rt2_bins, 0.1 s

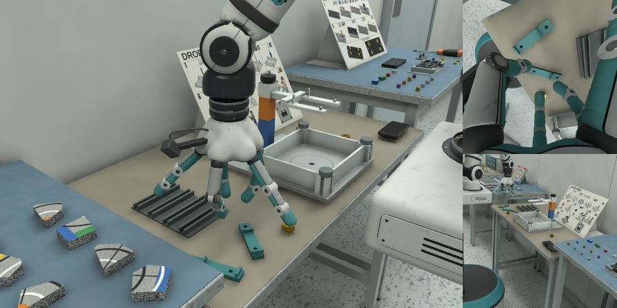R 397 186 116, 0 -1 -100, 26 -97 1, 47, tips 0 -33 146, 112 -37 130, 18 25 146, -18 25 146, -112 -36 130. Base. Camera 36 642 471, 56 -71 -42, -79 -62 0

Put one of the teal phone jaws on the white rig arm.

0 127 135 116 128 128 128 180 128 126 129 129 127 127 129 130 129 127 130 129 126 128 126 128 128 128
